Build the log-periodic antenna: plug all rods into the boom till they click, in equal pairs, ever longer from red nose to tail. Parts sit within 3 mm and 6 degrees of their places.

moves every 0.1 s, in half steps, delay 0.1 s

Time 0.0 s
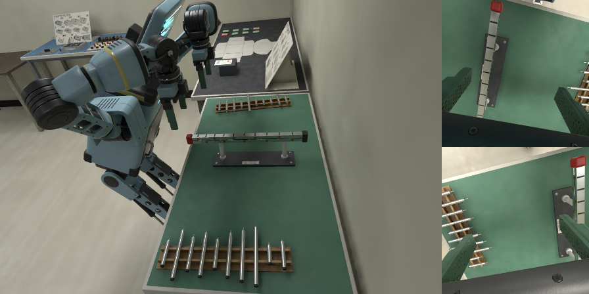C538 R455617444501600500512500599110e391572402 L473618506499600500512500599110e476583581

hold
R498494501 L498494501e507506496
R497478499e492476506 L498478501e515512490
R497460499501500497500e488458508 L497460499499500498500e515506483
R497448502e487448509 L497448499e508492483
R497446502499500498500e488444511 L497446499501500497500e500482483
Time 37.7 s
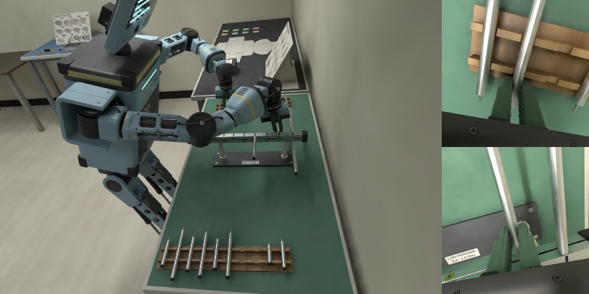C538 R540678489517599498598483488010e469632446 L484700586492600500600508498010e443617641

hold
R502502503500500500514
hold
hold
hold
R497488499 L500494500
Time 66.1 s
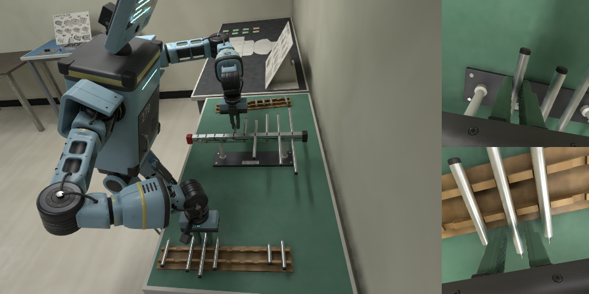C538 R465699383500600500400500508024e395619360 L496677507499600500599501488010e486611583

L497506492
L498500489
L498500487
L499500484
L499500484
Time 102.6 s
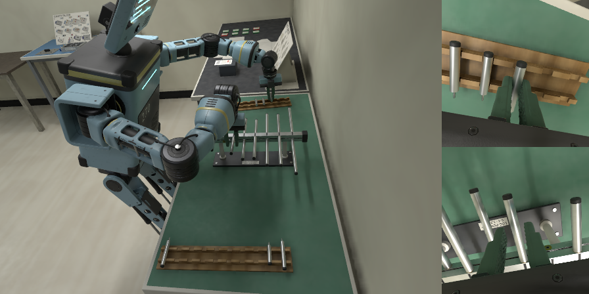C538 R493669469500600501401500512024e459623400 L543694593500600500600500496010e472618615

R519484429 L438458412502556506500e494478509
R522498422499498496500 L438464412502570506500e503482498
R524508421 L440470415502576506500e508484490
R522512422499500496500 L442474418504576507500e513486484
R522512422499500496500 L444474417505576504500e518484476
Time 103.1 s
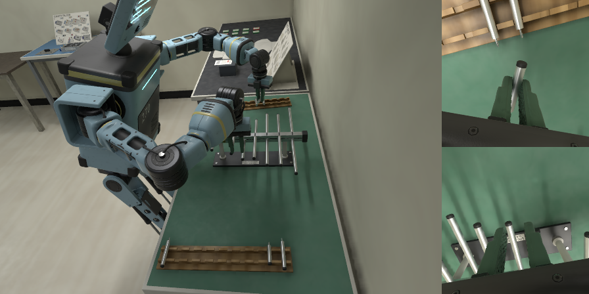C538 R498665450502600500401502511024e451620389 L527683570497600503584504445010e471612618

R522518422499498496500 L441478419506576505500
R525514423 L443474420505576504500
R522518422499500496500e468496471 L443478420507576503500
R522520425498500494500 L445478419507576503500
R523520424498500494500 L445478419506576501500e525482447
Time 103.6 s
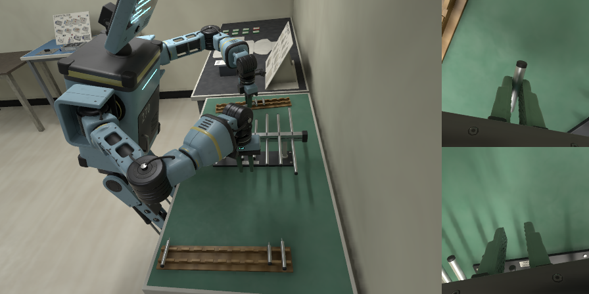C538 R504669428506600500401506511024e442620379 L511676548498599510525510404010e477609609

R523520424499498496500 L445478419507576500500e524478443
R523520424501498494500 L444480417506576498500e525482437
R522526425 L444484417506576498500e524486433
R523522427499500496500 L447482418506576498500e519484429
R524520425498500494500 L446482416505576497500e516484424
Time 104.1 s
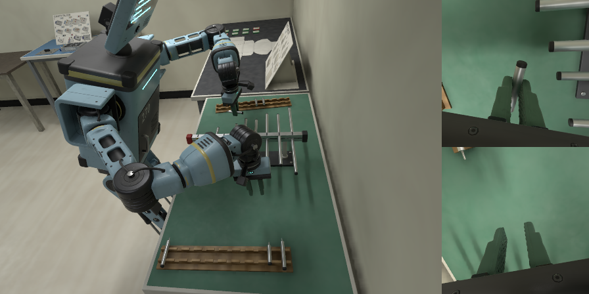C538 R510676407510599500401510509024e435621374 L496670525508599514454516413010e484604593

R523524424498500494500 L444484414504574495500e513484423
R522528425499498496500 L444486414504574495500
R523524427501498494500 L443484413504576495500
R523526427498500494500 L443488413501576494500
R523528427498500494500 L440488408501570494500
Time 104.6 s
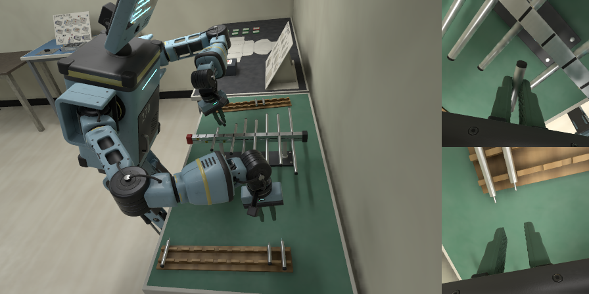C538 R516682386514599499401514508024e433623373 L480665501521597508408522467010e487600571

R524530428 L435490404499558496500
R521528438 L443492413501540497500
R514520457 L457496437499520498500
R509510477499500498500 L475500466
R504504492 L490500490
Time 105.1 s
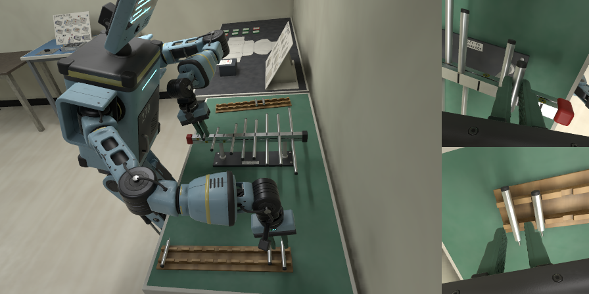C538 R522690368517599499402517508024e436626377 L465663478526597497404526512010e484598548

L499500498
hold
hold
R502514499 L500516486
R504528499 L496536473e493514471
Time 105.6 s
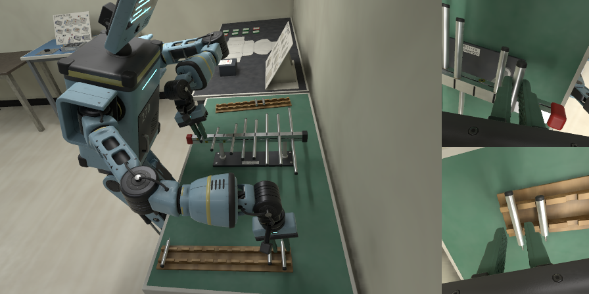C538 R522690367517599498402517508024e437626377 L464663476526597497404526512010e484599547

R506536498 L498556479
R508534497 L500564493
R506530501 L501550502
R504518502500500500476 L501528504
R502508499 L500512507
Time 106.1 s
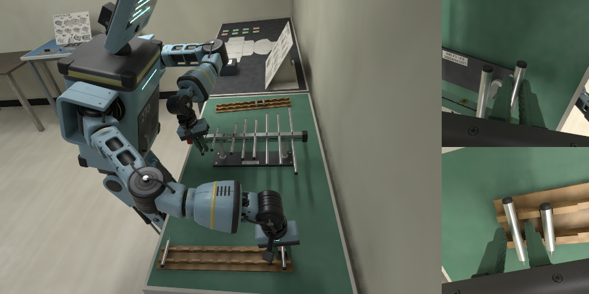C538 R524699367517599499402517508024e440630380 L464677472526597497404526512010e483606542

L501506509
L502502511
L502500513
L501498516
L502500518
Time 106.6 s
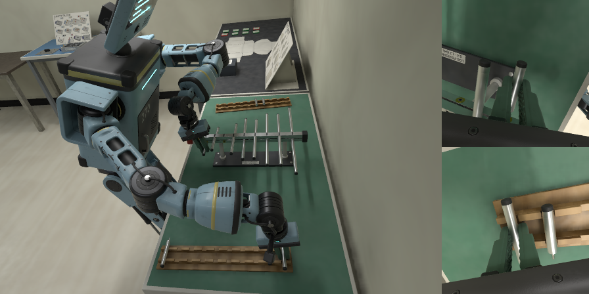C538 R524700366517599499402517508010e440630381 L464678475526597496404526512010e484606544

L504500524
L506502530
L506502530507498500500
hold
hold
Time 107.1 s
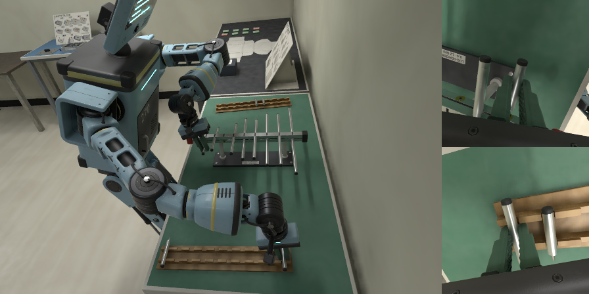C538 R524700366517599499402517508010e440630381 L464678476525597493404526512011e485606547

hold
L503504512
L503504501
L502504499
L502502499
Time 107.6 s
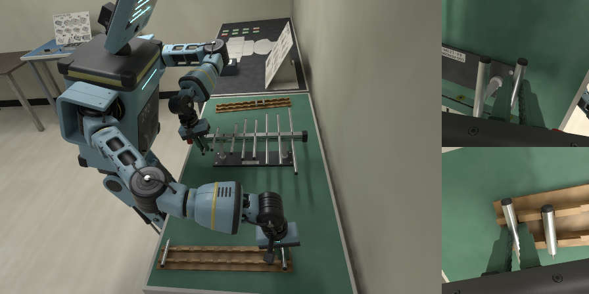C538 R524700366517599498402517508010e440630381 L464678476525597496404526512010e484606545

hold
L500500500
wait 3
L499500498
hold
hold
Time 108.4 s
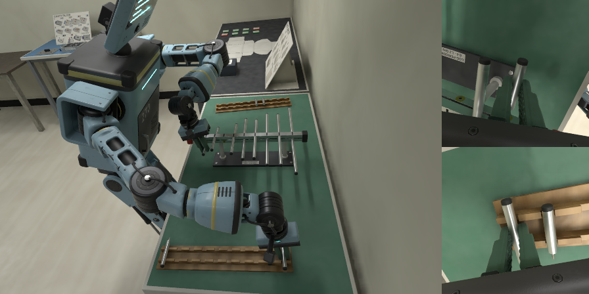C538 R524700366517599499402517508010e440630381 L464678475525597497404526512010e484606544

hold
L500500493504500499500
L498498489509498499500
L497498492511498498500
L499500498509498499500
L501500504
